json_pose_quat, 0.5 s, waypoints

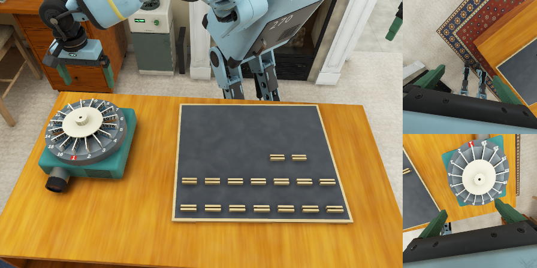R 62 -717 253, 0 0 -100, -64 -77 0, 109. L 408 145 284, 0 0 -100, 0 -100 0, 110. Base. Camera 736 -804 818, -50 34 -80, 56 83 0
{"right": {"position": [0.062, -0.717, 0.253], "rotation": [0.001, -0.941, 0.340, -0.001], "gripper": 0.109}, "left": {"position": [0.408, 0.145, 0.284], "rotation": [0.000, -1.000, -0.001, 0.000], "gripper": 0.110}, "base": [0.000, 0.000, 0.000]}

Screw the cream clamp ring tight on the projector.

{"right": {"position": [0.058, -0.643, 0.283], "rotation": [0.002, -0.941, 0.339, -0.001]}, "left": {"position": [0.407, 0.145, 0.284]}}
